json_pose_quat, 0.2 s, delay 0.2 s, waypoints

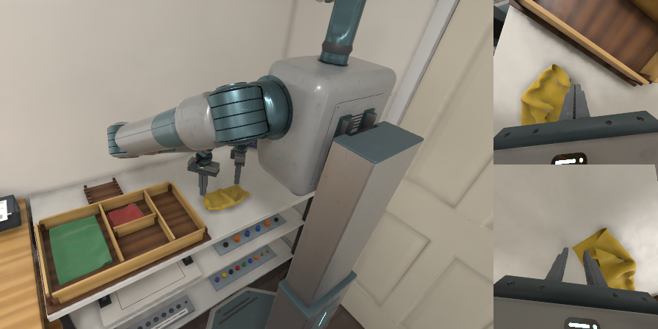R 510 -145 33, -2 2 -100, -80 60 3, 36. L 496 57 40, 0 -1 -100, 77 63 -1, 1. Base. Camera -319 550 855, 62 -56 -56, -60 -79 12
{"right": {"position": [0.510, -0.145, 0.033], "rotation": [0.005, 0.449, -0.894, -0.015], "gripper": 0.036}, "left": {"position": [0.496, 0.057, 0.040], "rotation": [0.001, -0.428, -0.904, 0.003], "gripper": 0.001}, "base": [0.000, 0.000, 0.000]}

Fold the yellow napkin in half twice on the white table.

{"right": {"position": [0.510, -0.147, 0.020], "rotation": [0.007, 0.414, -0.910, -0.016], "gripper": 0.037}, "left": {"position": [0.496, 0.056, 0.040], "rotation": [0.001, -0.430, -0.903, 0.003]}, "base": [0.000, 0.000, -0.001]}
